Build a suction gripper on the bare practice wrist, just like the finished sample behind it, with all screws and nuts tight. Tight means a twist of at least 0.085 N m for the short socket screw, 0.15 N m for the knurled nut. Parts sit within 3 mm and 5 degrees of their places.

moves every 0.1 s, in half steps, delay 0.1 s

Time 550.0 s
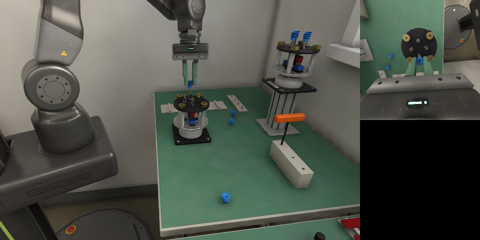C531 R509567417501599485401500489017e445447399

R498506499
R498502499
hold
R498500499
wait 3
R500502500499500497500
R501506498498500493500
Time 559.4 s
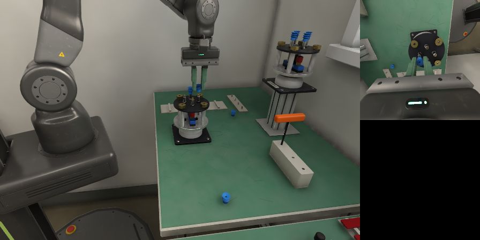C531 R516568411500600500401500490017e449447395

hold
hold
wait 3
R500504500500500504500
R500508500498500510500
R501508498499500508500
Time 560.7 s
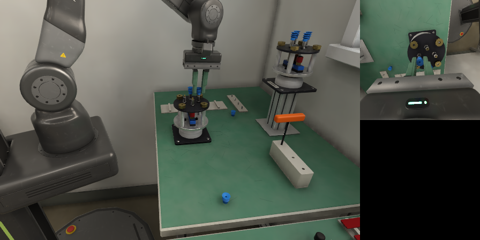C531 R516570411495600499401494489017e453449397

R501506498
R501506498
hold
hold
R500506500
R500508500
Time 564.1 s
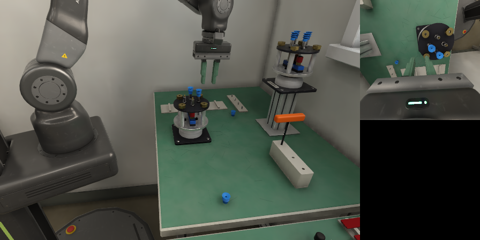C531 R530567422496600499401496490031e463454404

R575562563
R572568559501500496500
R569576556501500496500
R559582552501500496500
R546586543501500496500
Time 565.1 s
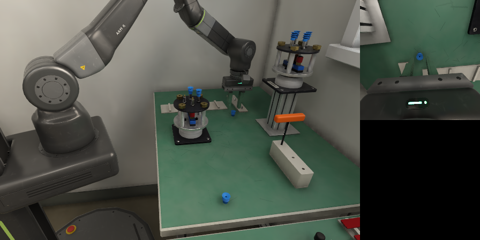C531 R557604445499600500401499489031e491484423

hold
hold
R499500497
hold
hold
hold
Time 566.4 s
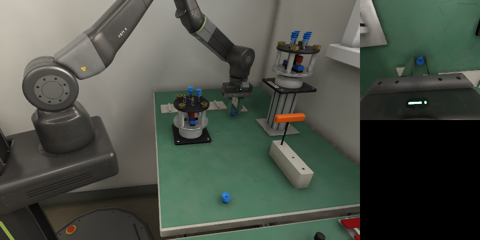C531 R557609444499600500401499489031e493487424

hold
hold
hold
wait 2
R496486499
R493470497
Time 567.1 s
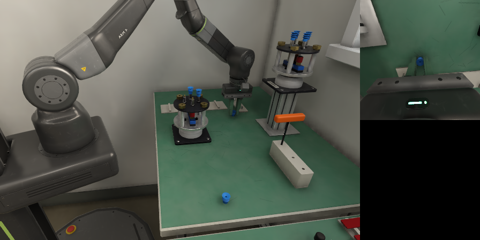C531 R557609444499600500401499489017e492487424

R487444489
R478422479
R460406465
R444400457
R434398449
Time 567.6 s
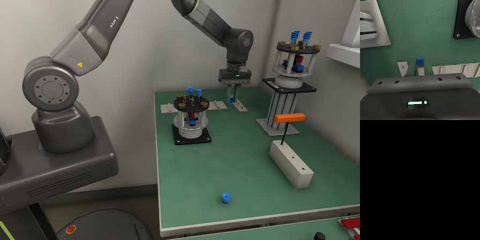C531 R549587438500600501401500489017e480470416

R428402443
R422412434
R418424428
R414436427
R414448429
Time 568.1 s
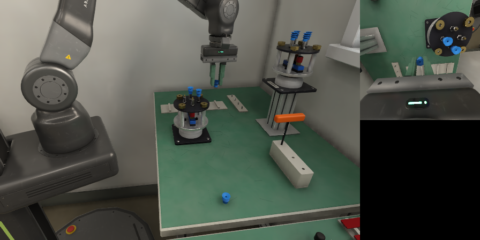C531 R528565420500600501401500489017e456450400

R416472429
R422496434
R446518452
R470532472
R489528489
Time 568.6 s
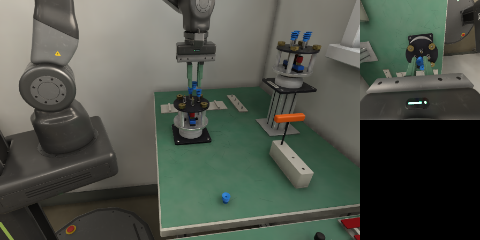C531 R511565405500600500401500489017e444445391

R496516499
R498508499
R498504499
hold
R498500499
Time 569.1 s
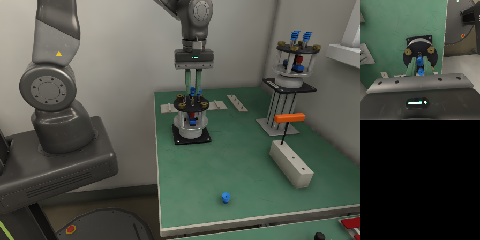C531 R511568405499600500401499489017e445445392

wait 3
R501504498500500494500
R501508496500500489500
R501506498501500492500
R500506500
R501506498
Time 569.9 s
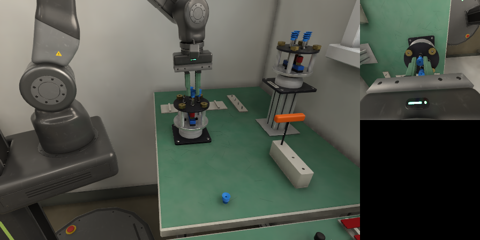C531 R511570405504600501401505490017e445445392

R499504497
R499504497
R499504497
R499506497498500499500
R499506497
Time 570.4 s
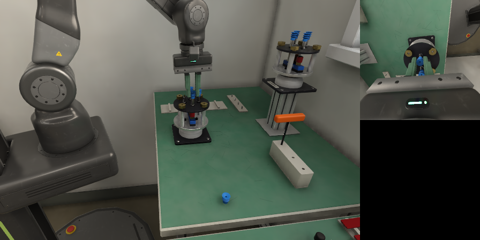C531 R511570405505600501401505490017e445445392

hold
hold
R499508497
R501512498
R499512497
R499512497
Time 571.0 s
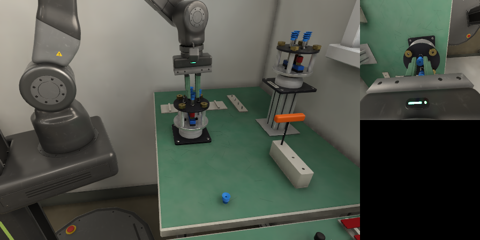C531 R511572405505600500401505490017e446446393

hold
hold
R497506497
R498504495
R498500495
R498498495
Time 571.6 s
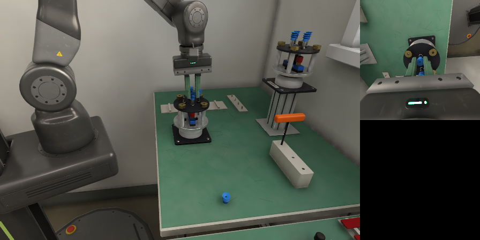C531 R511572405505600501401505490017e446446392

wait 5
R497500497500500500514
R497502497500500500508
hold
R497502497497500501500
hold
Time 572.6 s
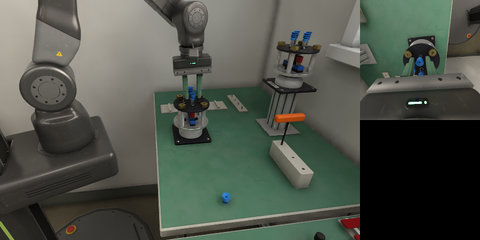C531 R511572404505600501401505490031e446446392

hold
hold
hold
R501488498
R503474497
R506460483
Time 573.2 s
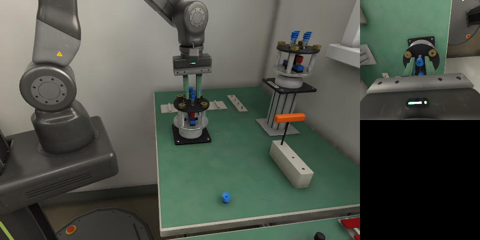C531 R511570404505600500401505490025e445445392

R510458463500500500506
R516486431
R521520405499500502500
R527544395499500504500
R530556398
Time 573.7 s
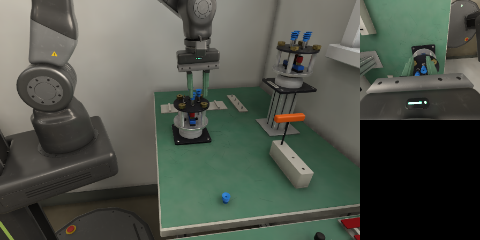C531 R515568387504600500401504490031e449446386

R528558397499500502500
R525554396
R523556395499500502500
R523560400
R522564402
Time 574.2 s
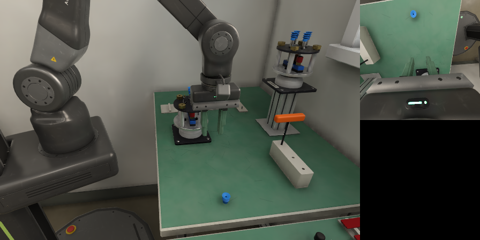C531 R523583359501600501401501490031e469454376

R522562403497500501500
R519560415
R515556433499500502500
R508548456
R505540476
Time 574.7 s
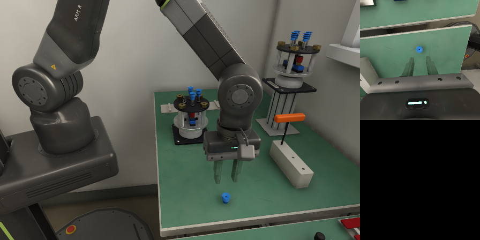C531 R529600337499600501401499490031e484466363

R501526492
R498512499
R496504500
R496502500
hold
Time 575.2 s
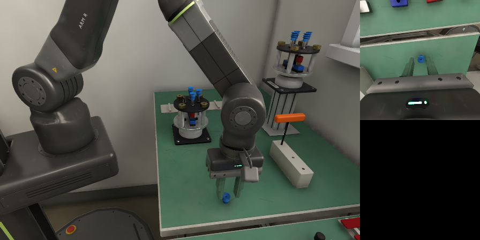C531 R529605335499600501401499490031e487468362

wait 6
R497498503
hold
hold
hold
R497506501
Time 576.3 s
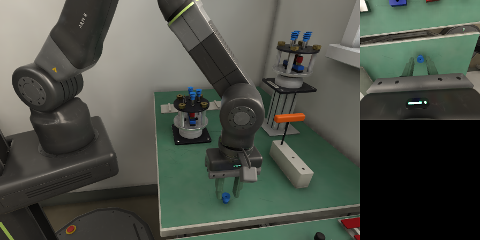C531 R529605335499600501401500490031e487468362

R495512502
R494516504
R495516502500500500469
R497512501
hold
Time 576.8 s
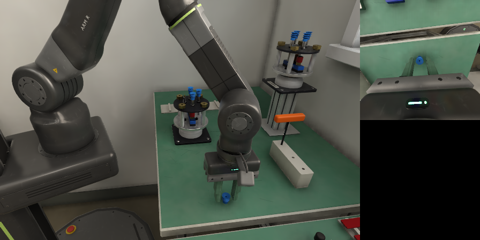C531 R528609336499600501401499490031e489470361

hold
R497498501
hold
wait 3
R499486504
R496472509
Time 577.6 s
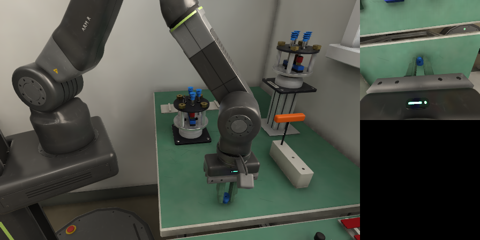C531 R528608336499600501401499490017e489470362

R492454527
R487438546
R478426569
R470420585
R466418590500500500500
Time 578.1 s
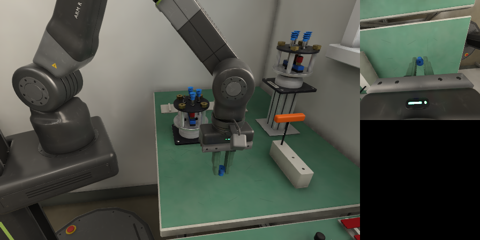C531 R524591350500600500401500490017e474457372

R467420592
R469424593
R469428597
R469434604
R465440609
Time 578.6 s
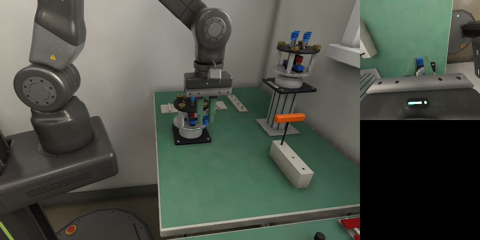C531 R516571376500600500401500490017e451446384

R462446612
R462456612
R466476607
R470498596
R478518569
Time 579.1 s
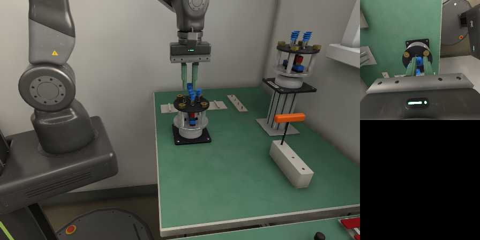C531 R506562405500600500401500490017e438443389

R489530541
R495526518
R497516503
R497508497
hold
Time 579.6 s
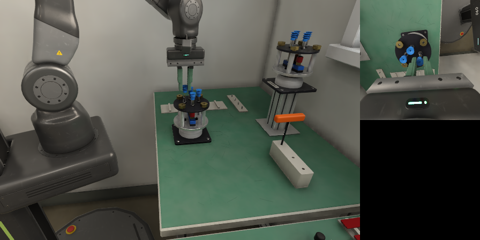C531 R504568410499600500401500490017e441444393

hold
R498500499
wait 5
R501500498
hold
hold
hold
R499504497500500504500
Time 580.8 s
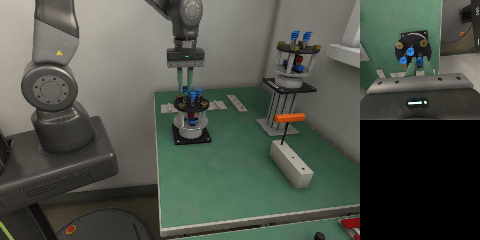C531 R505568410500600500401500490017e441444393

R497506497500500511500
R497506497
R496504499
R496504499
R498504499
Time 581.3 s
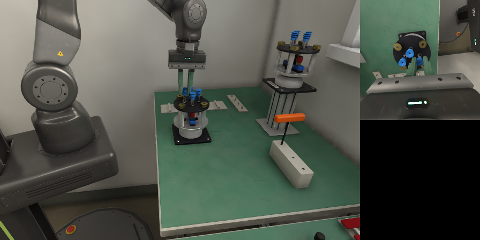C531 R504569410495600500401495490017e444445394

R498504499
hold
R498504499
R496506499
hold
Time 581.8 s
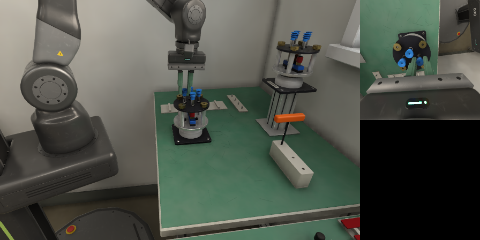C531 R504570410495600500401495490017e444445394

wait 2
R498506499
R498510499
R498512499
R498512499
R498510499
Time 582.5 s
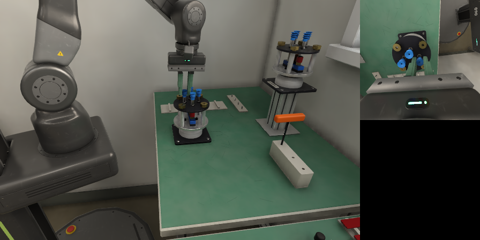C531 R504571410495600500401495490017e445446394

hold
R497506497
R495502496
R497500497
R496498499
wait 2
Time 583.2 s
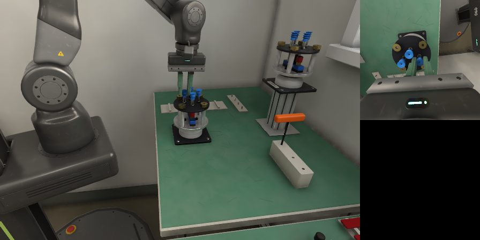C531 R504571410495600500401495490017e445446394

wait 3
R497500497500500500514
R497500497500500500508
hold
hold
R499500497
hold
hold
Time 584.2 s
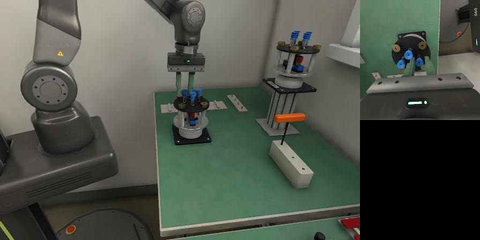C531 R504571409495600500401495490025e445445394

hold
R498488499
R496474500
R490450498
R482430497500500500535
R465416495
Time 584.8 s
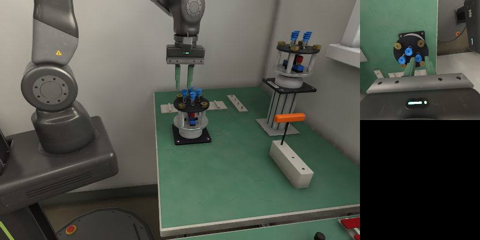C531 R502561409495600500401495490025e437443390

R449410493
R440426494
R440448494
R455472496
R470488495
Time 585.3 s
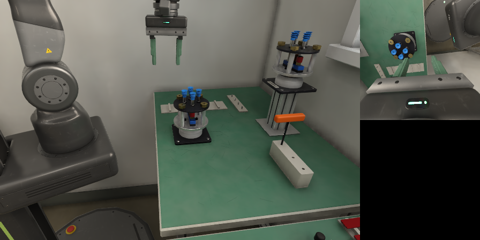C531 R488544408496600501401496490060e416441378

R485496499499500502500
hold
hold
hold
hold
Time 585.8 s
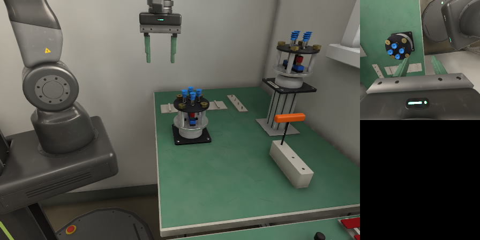C531 R486544407495600500401495490060e414441377

hold
hold
hold
hold
hold
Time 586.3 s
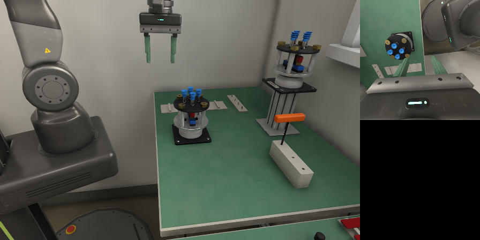C531 R486544407495600500401495490060e414441377

hold
hold
hold
hold
hold
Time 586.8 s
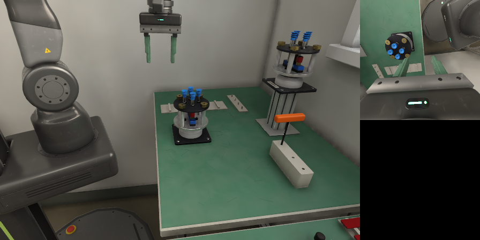C531 R486544407495600500401495490060e414441377

done
